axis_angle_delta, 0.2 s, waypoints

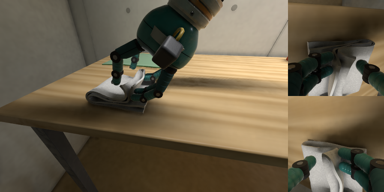R 467 -137 41, 25 49 -84, -51 -67 -54, 33, tips 0 -39 146, 12 11 147, -12 11 146. L 381 -78 41, 36 41 -84, 43 72 54, 33, tips 0 39 146, 12 -11 146, -12 -11 147. Base. Head -20 32. Camera 183 -31 152, 80 -29 -53, -34 -94 0

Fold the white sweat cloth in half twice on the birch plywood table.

right position: -0.6 -0.8 0.0; rotation: -0.93 0.37 0.09 0.3; gripper: 3.3; thumb: 0.0 0.0 0.0; index: 0.0 0.0 0.0; middle: 0.0 0.0 0.0
left position: -0.5 -0.8 0.0; rotation: -0.43 0.88 -0.21 0.4; gripper: 3.2; thumb: 0.0 0.0 0.0; index: 0.0 0.0 0.0; middle: 0.0 0.0 0.0
base: 0.0 0.0 0.0
head: -0.3 0.0
